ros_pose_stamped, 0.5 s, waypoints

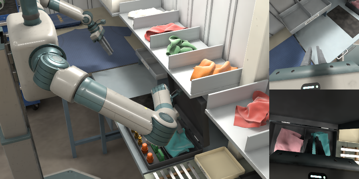R 621 -204 72, 38 -6 -92, -2 -100 6, 11. L 499 517 161, 43 -25 -86, -50 -87 0, 22. Base. Camera 7 -1286 1191, 28 77 -58, 94 -35 -2
right_pose: {position: {x: 0.6215, y: -0.2045, z: 0.0722}, orientation: {x: 0.980, y: -0.006, z: 0.195, w: 0.030}}
right_gripper: {position: 0.0109}
left_pose: {position: {x: 0.4990, y: 0.5175, z: 0.1608}, orientation: {x: 0.932, y: -0.250, z: 0.252, w: 0.069}}
left_gripper: {position: 0.0217}
base: {forward: 0.0000, left: 0.0000, turn_left: 0.000}

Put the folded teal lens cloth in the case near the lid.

right_pose: {position: {x: 0.6258, y: -0.2177, z: 0.0483}, orientation: {x: 0.982, y: -0.001, z: 0.191, w: 0.009}}
right_gripper: {position: 0.0082}
left_pose: {position: {x: 0.4990, y: 0.5175, z: 0.1606}, orientation: {x: 0.932, y: -0.250, z: 0.252, w: 0.069}}
base: {forward: 0.0001, left: 0.0000, turn_left: 0.000}
